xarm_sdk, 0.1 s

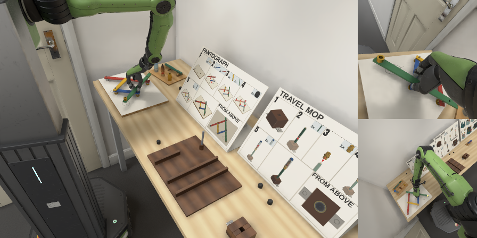R 271 -388 68, 0 0 -100, 55 83 0, 13, tips 15 32 124, 23 59 126, 7 59 125, -10 43 56. Base. Camera -827 -369 755, 75 -17 -64, -21 -98 0
arm.set_servo_cartesian([270.9, -387.6, 67.7, 179.8, -0.2, 146.4])
arm.set_gripper_position(111)
arm.move_thumb(14.8, 31.6, 124.2)
arm.move_index(23.3, 58.7, 125.6)
arm.move_middle(6.7, 59.4, 125.2)
arm.move_ring(-10.0, 43.2, 55.9)
base.move(0.0, 0.0, 0.0)

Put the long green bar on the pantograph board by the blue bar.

arm.set_servo_cartesian([270.9, -387.9, 64.6, 179.8, -0.2, 146.3])
arm.set_gripper_position(4)
arm.move_thumb(17.9, 51.6, 117.2)
arm.move_index(21.5, 47.2, 121.5)
arm.move_middle(5.2, 49.9, 120.7)
arm.move_ring(-10.0, 43.3, 56.0)
